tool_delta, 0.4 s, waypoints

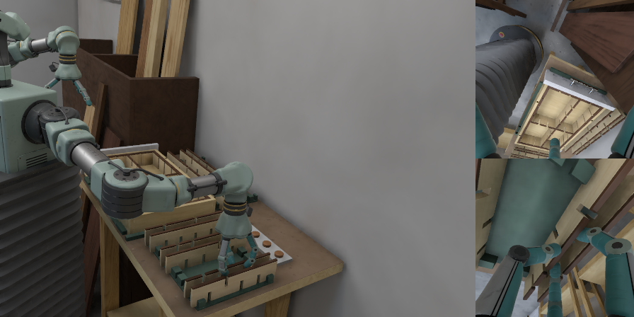R 55 657 912, 6 99 -9, 56 -10 -82, 38, tips 0 1 141, 34 20 148, -34 20 148. L -616 450 1577, 0 100 0, 0 0 100, 142, tips 0 109 127, 95 -55 129, -95 -55 129. Base. Camera 715, 4 37 93, 99 -11 0

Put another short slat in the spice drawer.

R500502500500500500494t500521483i489491500m511491500 L500500500t500500500i501499499m499499499
